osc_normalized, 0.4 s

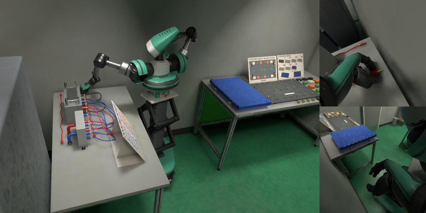R 250 -291 1140, 26 -42 -87, -94 -30 -14, 29, tips 15 25 124, 24 69 125, 6 68 125, -10 40 66, -21 39 59. L 548 480 866, 34 -2 -94, -26 -96 -7, 21, tips 15 -30 123, 23 -67 125, 7 -66 124, -10 -40 64, -21 -39 58. Base. Camera -1459 1080 2093, 66 -50 -56, -56 -82 8

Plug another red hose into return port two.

[0.000, 0.000, 0.000, 0.000, 0.000, 0.000, 0.41, 0.000, 0.000, 0.000, 0.000, 0.000, 0.000, 0.000, 0.000, 0.000, 0.000, 0.000, 0.000, 0.000, 0.000, 0.000, 0.000, 0.000, 0.000, 0.000, 0.000, 0.000, 0.35, -0.006, 0.086, 0.015, 0.007, -0.024, 0.004, 0.001, -0.036, 0.010, 0.000, 0.000, 0.014, -0.002, 0.000, 0.014, 0.000, 0.000, 0.000]
